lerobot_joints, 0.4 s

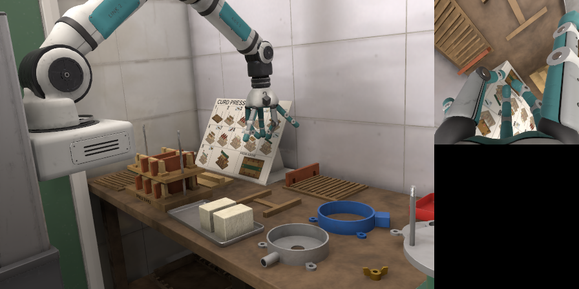R joints 1 43 84 0 52 -87, 677 -11 181, 1 0 -100, 8 100 1, 19, tips 0 -18 147, 110 -36 132, 10 14 147, -10 14 146, -113 -36 129. Torso joints 754. Base. Camera -241 -822 423, 65 73 -21, 73 -67 -9
{"j1.pos": 1.2, "j2.pos": 43.3, "j3.pos": 84.5, "j4.pos": 0.4, "j5.pos": 51.8, "j6.pos": -86.9, "grip.pos": 12, "thumb_x.pos": 0.0, "thumb_y.pos": -17.5, "thumb_z.pos": 146.7, "index_x.pos": 109.5, "index_y.pos": -35.8, "index_z.pos": 132.2, "middle_x.pos": 10.1, "middle_y.pos": 14.0, "middle_z.pos": 146.8, "ring_x.pos": -10.1, "ring_y.pos": 13.7, "ring_z.pos": 146.0, "little_x.pos": -112.9, "little_y.pos": -36.4, "little_z.pos": 129.2, "t1.pos": 753.8, "forward.pos": 0.0, "left.pos": 0.0, "turn_left.pos": 0.0}

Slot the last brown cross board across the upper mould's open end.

{"j1.pos": 5.6, "j2.pos": 60.3, "j3.pos": 62.1, "j4.pos": 0.2, "j5.pos": 57.2, "j6.pos": -90.9, "grip.pos": 12, "thumb_x.pos": 0.0, "thumb_y.pos": -17.6, "thumb_z.pos": 146.7, "index_x.pos": 113.5, "index_y.pos": -36.8, "index_z.pos": 129.2, "middle_x.pos": 10.3, "middle_y.pos": 13.5, "middle_z.pos": 146.2, "ring_x.pos": -10.1, "ring_y.pos": 13.9, "ring_z.pos": 146.0, "little_x.pos": -112.7, "little_y.pos": -36.3, "little_z.pos": 129.6, "t1.pos": 753.8, "forward.pos": 0.0, "left.pos": 0.0, "turn_left.pos": 0.0}
